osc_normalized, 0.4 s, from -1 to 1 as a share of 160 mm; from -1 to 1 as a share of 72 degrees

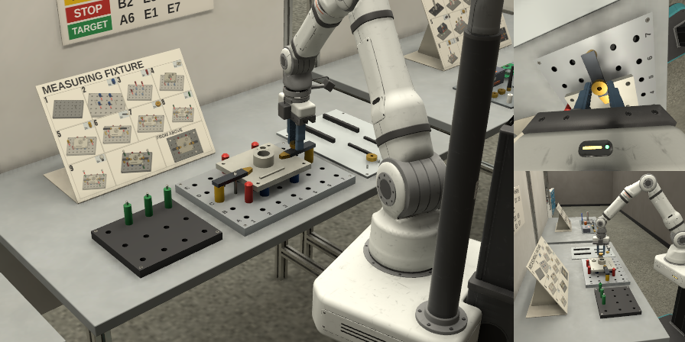R 490 -283 96, 0 0 -100, -87 49 0, 29. Camera -390 1185 949, 49 -72 -48, -83 -56 0

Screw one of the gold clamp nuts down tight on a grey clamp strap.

[-0.003, 0.001, -0.001, -0.003, -0.002, -0.666, 1.00]
